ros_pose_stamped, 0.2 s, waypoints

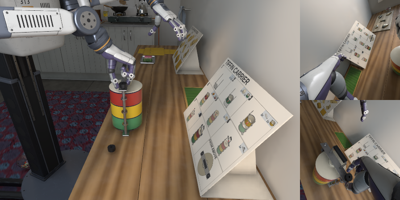R 541 -69 216, 0 0 -100, 65 76 0, 16, tips 9 25 125, 23 67 126, 6 45 69, -10 42 62, -22 40 56. L 578 220 312, 0 0 -100, -96 30 0, 96, tips 15 35 108, 21 -128 108, 4 -128 109, -12 -129 106, -31 -124 85. Base. Camera 867 -585 473, -35 81 -47, 91 41 1
right_pose: {position: {x: 0.5414, y: -0.0685, z: 0.2156}, orientation: {x: -0.345, y: -0.938, z: 0.001, w: 0.002}}
right_gripper: {position: 0.0161}
right_thumb: {thumb_x: 0.0093, thumb_y: 0.0247, thumb_z: 0.1249}
right_index: {index_x: 0.0226, index_y: 0.0668, index_z: 0.1257}
right_middle: {middle_x: 0.0064, middle_y: 0.0449, middle_z: 0.0688}
right_ring: {ring_x: -0.0095, ring_y: 0.0416, ring_z: 0.0623}
right_little: {little_x: -0.0218, little_y: 0.0400, little_z: 0.0563}
left_pose: {position: {x: 0.5777, y: 0.2204, z: 0.3123}, orientation: {x: 0.593, y: -0.805, z: 0.000, w: 0.000}}
left_gripper: {position: 0.0960}
left_thumb: {thumb_x: 0.0151, thumb_y: 0.0347, thumb_z: 0.1081}
left_index: {index_x: 0.0208, index_y: -0.1284, index_z: 0.1084}
left_middle: {middle_x: 0.0038, middle_y: -0.1284, middle_z: 0.1094}
left_ring: {ring_x: -0.0122, ring_y: -0.1292, ring_z: 0.1060}
left_little: {little_x: -0.0306, little_y: -0.1237, little_z: 0.0851}
base: {forward: 0.0000, left: 0.0000, turn_left: 0.000}

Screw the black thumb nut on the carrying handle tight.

right_gripper: {position: 0.0059}
right_thumb: {thumb_x: -0.0008, thumb_y: 0.0324, thumb_z: 0.1244}
right_index: {index_x: 0.0311, index_y: 0.0596, index_z: 0.1252}
right_middle: {middle_x: 0.0064, middle_y: 0.0447, middle_z: 0.0680}
right_ring: {ring_x: -0.0095, ring_y: 0.0415, ring_z: 0.0624}
right_little: {little_x: -0.0215, little_y: 0.0400, little_z: 0.0564}
left_pose: {position: {x: 0.5777, y: 0.2205, z: 0.3124}, orientation: {x: 0.593, y: -0.805, z: 0.000, w: 0.000}}
left_thumb: {thumb_x: 0.0151, thumb_y: 0.0349, thumb_z: 0.1079}
left_ring: {ring_x: -0.0121, ring_y: -0.1292, ring_z: 0.1059}
left_little: {little_x: -0.0303, little_y: -0.1239, little_z: 0.0844}
